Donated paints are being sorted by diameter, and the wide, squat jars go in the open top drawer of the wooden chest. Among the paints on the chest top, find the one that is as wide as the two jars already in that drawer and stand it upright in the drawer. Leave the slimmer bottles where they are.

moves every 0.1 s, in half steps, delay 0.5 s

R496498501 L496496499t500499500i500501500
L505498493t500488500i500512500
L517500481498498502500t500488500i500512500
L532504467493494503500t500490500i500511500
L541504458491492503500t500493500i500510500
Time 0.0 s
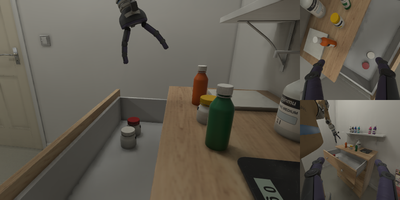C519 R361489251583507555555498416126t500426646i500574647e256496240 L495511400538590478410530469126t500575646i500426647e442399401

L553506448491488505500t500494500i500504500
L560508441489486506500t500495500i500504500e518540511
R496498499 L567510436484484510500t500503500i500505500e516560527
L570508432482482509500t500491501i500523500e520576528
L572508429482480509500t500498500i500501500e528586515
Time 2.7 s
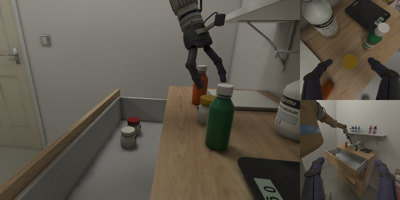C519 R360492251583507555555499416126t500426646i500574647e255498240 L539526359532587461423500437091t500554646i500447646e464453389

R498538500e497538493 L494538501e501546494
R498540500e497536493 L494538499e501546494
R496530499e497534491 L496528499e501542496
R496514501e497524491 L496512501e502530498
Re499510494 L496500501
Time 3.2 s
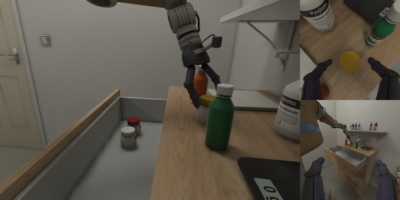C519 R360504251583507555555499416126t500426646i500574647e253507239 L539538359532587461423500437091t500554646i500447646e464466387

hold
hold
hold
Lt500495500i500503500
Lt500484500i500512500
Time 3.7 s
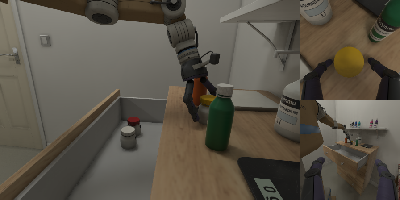C519 R360512251583507555555499416126t500426646i500574647e252516237 L539547359532587461423500437091t500554646i500447646e464477386

Lt500486500i500512500
Lt500493500i500512500
Lt500498500i500512500
Lt500498500i500505500
Lt500496500i500505500
Lt500495500i500498500
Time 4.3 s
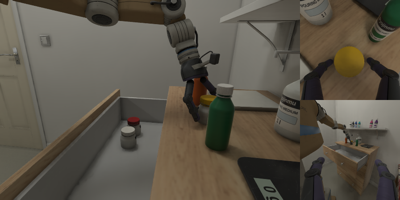C519 R360512251583507555555499416126t500426646i500574647e252516237 L539547359532587461423500437081t500548646i500450646e464477386

Lt500498500i500503500
Lt500487497i500521495
Lt500476493i500539487
Lt500469490i500545481
Lt500471491i500543483
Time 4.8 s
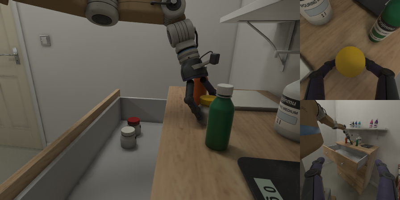C519 R360512251583507555555499416126t500426646i500574647e252516237 L539547359532587461423500437058t500539646i500464647e464477386

L494488499t500470491
L494478499t500472491i500541484
L493468503t500473492i500540485
L491460507i500539486
L486462512t500474493
L483468517i500538486
L484480514
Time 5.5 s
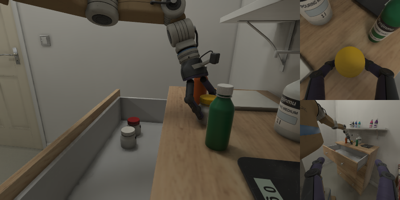C519 R361512251583507555555499416126t500426646i500574647e252516237 L539546359532587461423500437053t500536646i500466646e464477387

hold
hold
Li500538487
Lt500475493
hold
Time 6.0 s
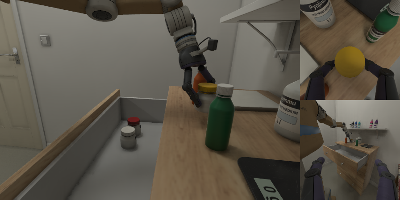C519 R360512251583507555555499416126t500426646i500574647e252516237 L537538362532587462423501437053t500536646i500466646e463474392

L490496500
L480498501
L469498501
L465496504
L449494504e468536535
L430496505e454544545
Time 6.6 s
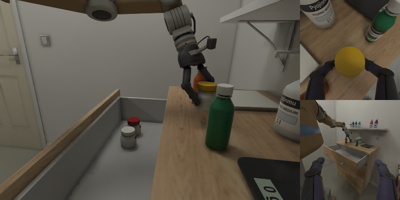C519 R360512251583507555555499416126t500426646i500574647e252516237 L537538362532587461423500437053t500536646i500466646e462474393

L409496509e438546555
L397496511498500502500e428538559
L391500512498500502500e421526560
L391510509e420512558
L393530507e414508553
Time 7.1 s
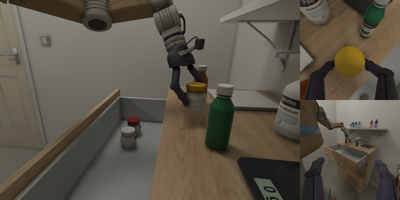C519 R361512251583507555555499416126t500426646i500574647e252515237 L528538362532587462422501437053t500536646i500466646e456480399

L404550505498500502500e417520537
L424574504e426536518
L449590502e441548500
R498498500 L469604501e454562482
L486608500e468562472
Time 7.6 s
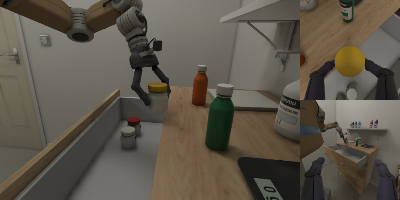C519 R360512251583507555555499417126t500426646i500574647e252516237 L501540365533587462423501436053t500536646i500466646e436490415

L494604499
L496596499
L496580499
L496568499e499520484
L498550502
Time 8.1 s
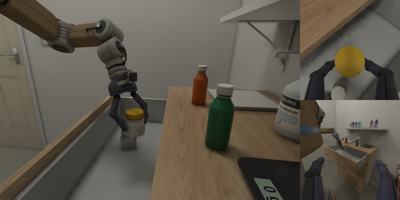C519 R360512251583507555555499416126t500426646i500574647e252516237 L487563366532587461423500436053t500536646i500466646e419500418

L500534502
L498524502
L498518500
L498510500
hold
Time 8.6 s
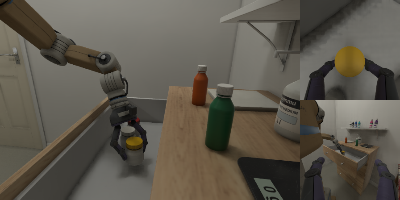C519 R360512251583507555555499416126t500426646i500574647e252516237 L487587366531587461423499436053t500536646i500466646e416510412

hold
hold
Lt500484497i500524494
L498498500t500497500i500504500
L498496500t500502500i500498500
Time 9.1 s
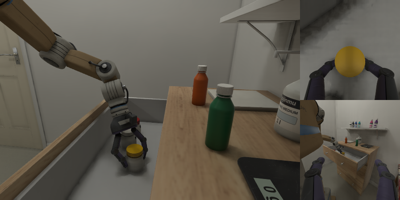C519 R360512251583507555555499416126t500426646i500574647e252516237 L487592366532586461423500436053t500536646i500466646e416512409

L498492502t500504500i500497500
L495478503t500507500i500492500
L495462505t500519500i500481500
L493446507t500514500i500484500
L493438507i500490500
L493428507
L493416507
L495408507
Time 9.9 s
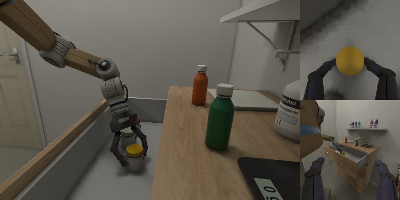C519 R361512251583507555555499416126t500426646i500574647e252516237 L487590366532586461423500436067t500543646i500459647e416512410

L495408505
L495414503
L498424502
L498434502
L498448500
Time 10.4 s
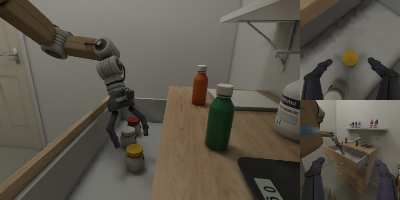C519 R360512251583507555555499416126t500426646i500574647e252516237 L485571368532586461423500436092t500554646i500446647e414505416

L498468502
L498486500
hold
hold
hold
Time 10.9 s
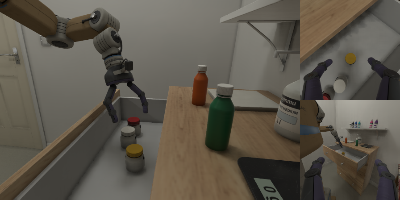C519 R360512251583507555555499416126t500426646i500574647e252516237 L485552369532586461423500436092t500554646i500446647e416496421

hold
L496496501
L496494501
hold
hold
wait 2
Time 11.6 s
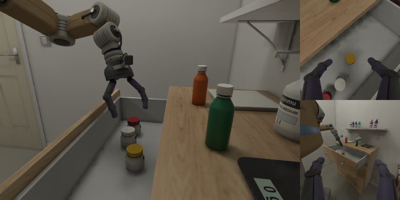C519 R360512251583507555555499416126t500426646i500574647e252516237 L485549369532586461423500436092t500554646i500446647e417494422

hold
hold
hold
hold
hold
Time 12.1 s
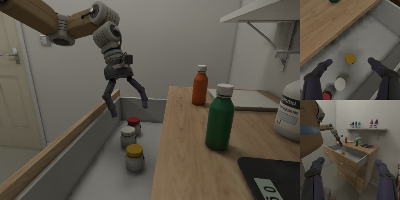C519 R360512251583507555555499416126t500426646i500574647e252516237 L484549369532586461423500436092t500554646i500446647e417494422

hold
hold
hold
hold
hold
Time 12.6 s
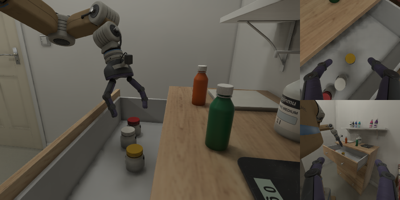C519 R360512251583507555555499416126t500426646i500574647e252516237 L484549369532586461423500436092t500554646i500446647e417494422

done
